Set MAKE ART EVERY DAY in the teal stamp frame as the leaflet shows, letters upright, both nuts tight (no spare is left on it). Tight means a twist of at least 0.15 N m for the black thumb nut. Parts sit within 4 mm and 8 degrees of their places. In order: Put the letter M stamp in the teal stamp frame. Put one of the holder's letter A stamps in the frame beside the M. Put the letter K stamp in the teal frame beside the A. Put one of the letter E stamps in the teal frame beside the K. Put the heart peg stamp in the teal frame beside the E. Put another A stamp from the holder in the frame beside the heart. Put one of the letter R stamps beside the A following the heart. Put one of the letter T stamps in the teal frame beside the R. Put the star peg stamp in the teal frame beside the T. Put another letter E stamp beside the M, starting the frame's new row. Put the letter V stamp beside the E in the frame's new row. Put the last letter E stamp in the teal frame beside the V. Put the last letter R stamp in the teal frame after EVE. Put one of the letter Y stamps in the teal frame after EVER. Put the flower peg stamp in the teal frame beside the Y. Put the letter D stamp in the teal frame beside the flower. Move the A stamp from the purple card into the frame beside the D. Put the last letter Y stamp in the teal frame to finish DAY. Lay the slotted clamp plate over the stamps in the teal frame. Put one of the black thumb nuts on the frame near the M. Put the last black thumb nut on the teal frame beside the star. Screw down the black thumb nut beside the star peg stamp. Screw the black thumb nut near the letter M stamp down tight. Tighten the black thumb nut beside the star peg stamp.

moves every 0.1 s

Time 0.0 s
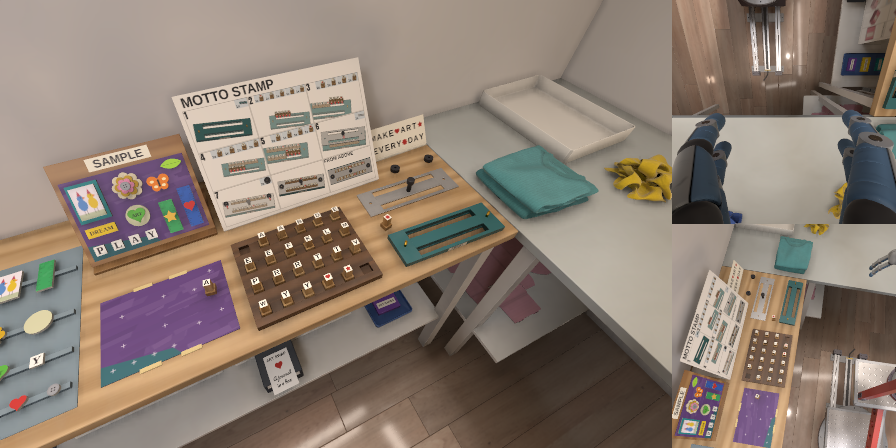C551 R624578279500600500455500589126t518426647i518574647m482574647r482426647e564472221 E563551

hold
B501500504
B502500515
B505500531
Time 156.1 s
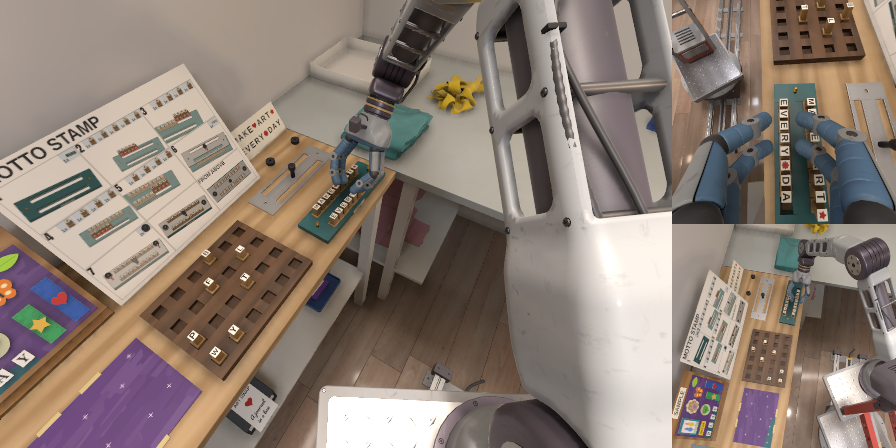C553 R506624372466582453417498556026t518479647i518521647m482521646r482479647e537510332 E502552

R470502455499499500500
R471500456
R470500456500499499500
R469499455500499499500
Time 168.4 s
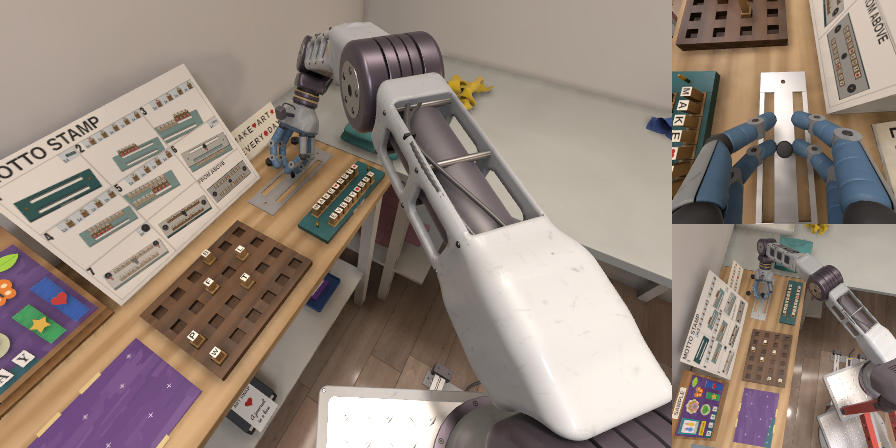C553 R470635400469582452416500554014t518485646i518515646m482517647r482484647e517552345 E502552

Rt500505500i500495500m500499500r500501500
Rt500505500i500495500m500500499
Rt500505500i500495500m500500499
Rt500505500i500495500
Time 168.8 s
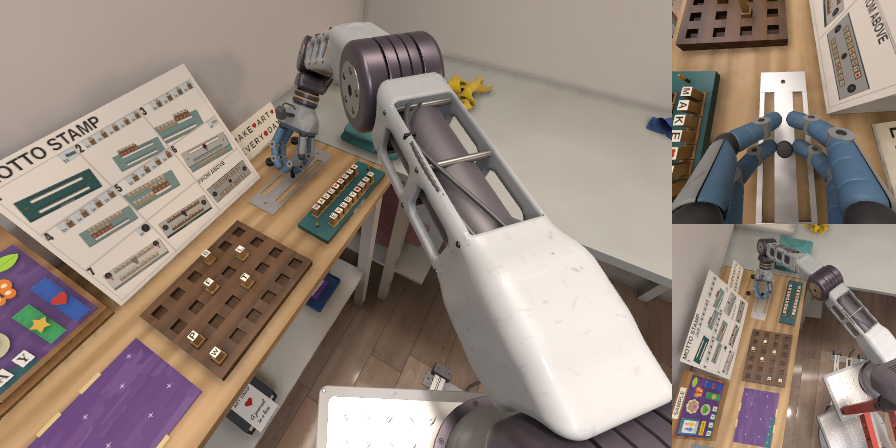C553 R470635400469582452416500554003t518491646i518510647m482517647r482484647e517552345 E502552

Rt500505500i500495500
Ri500495500
Rt500503499i500495498m500494498r500507498
Rt500510494i500484491m500482493r500519492
Rt500518489i500473483m500471486r500530485
Rt500522486i500468479m500466481r500535480
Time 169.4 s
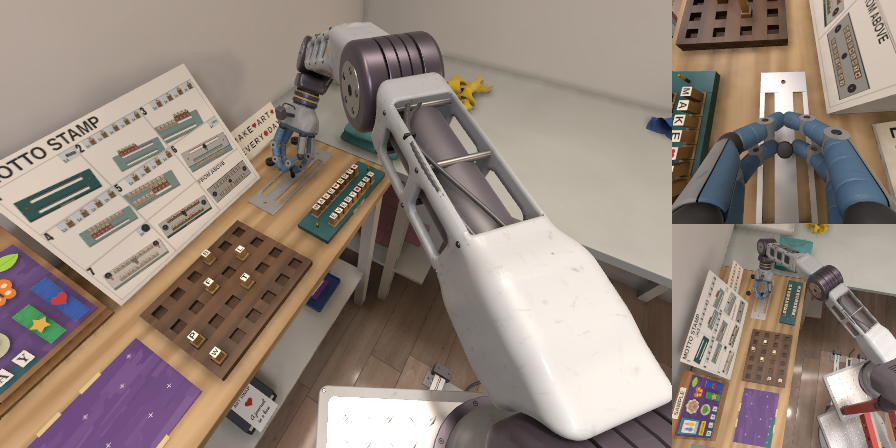C553 R470635400469582452416500554000t518496645i518506646m482515646r482486646e517552345 E502552

Ri500469479m500466481r500534480
hold
R500497500
R501489501
R502480501
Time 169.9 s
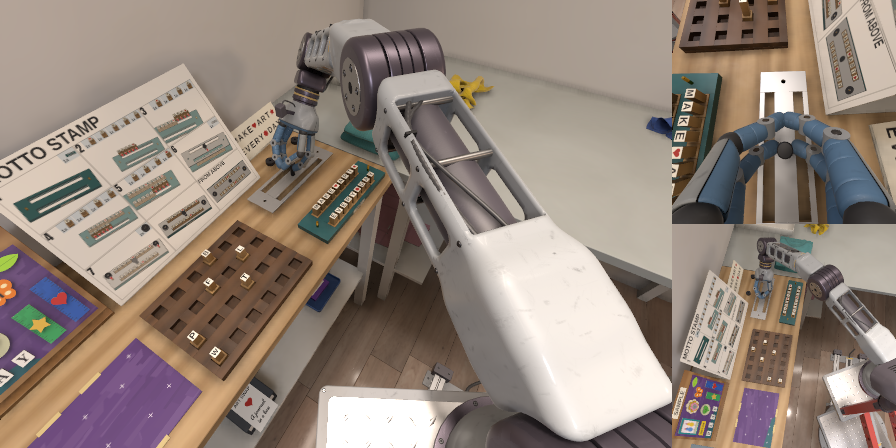C553 R470632400469582452416500554000t518496645i518505645m482515646r482487646e517551345 E502552

R502473500
R503471497
R507475493
R515482489
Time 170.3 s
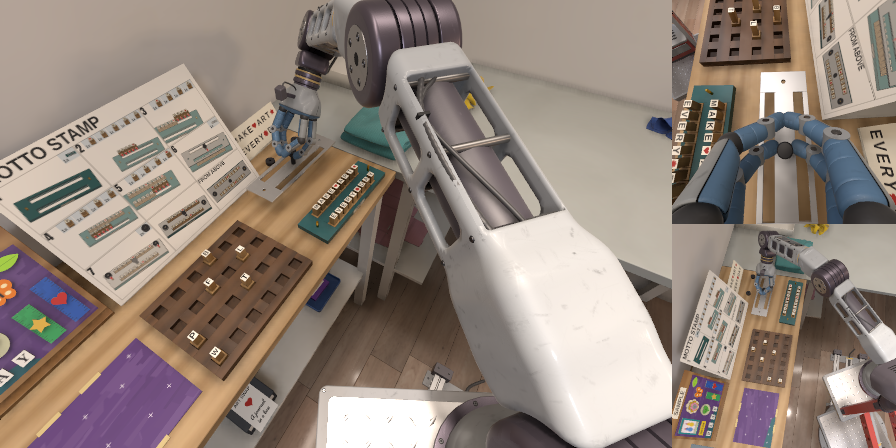C553 R472622398469582452416500554000t518496645i518505645m482515646r482487646e518542343 E502552

R526491483
R535496479500501500500
R539499477
R539499477
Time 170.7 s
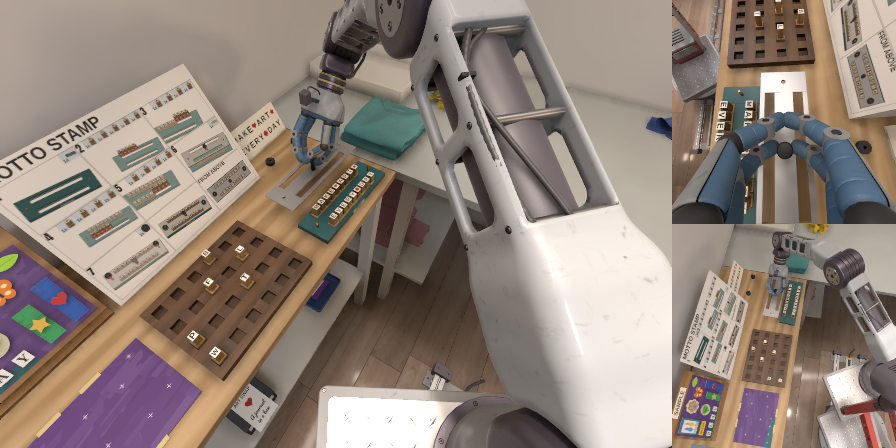C553 R486621389468582452417499555000t518496645i518505645m482515646r482487646e525526339 E502552

R539499478
R537498479500501499500
R531498482
R523500485
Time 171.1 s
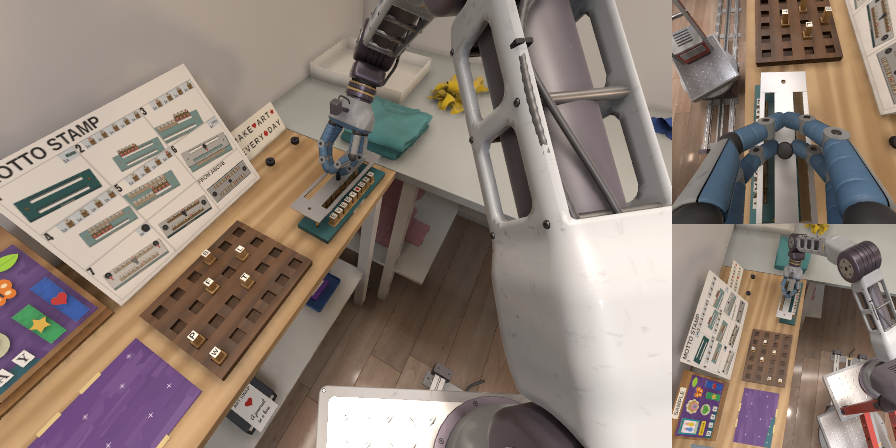C553 R501620381468582453417500556000t518496645i518505645m482515646r482487646e533515335 E502552

R513506490
R506509495500500500500
R502506498
hold
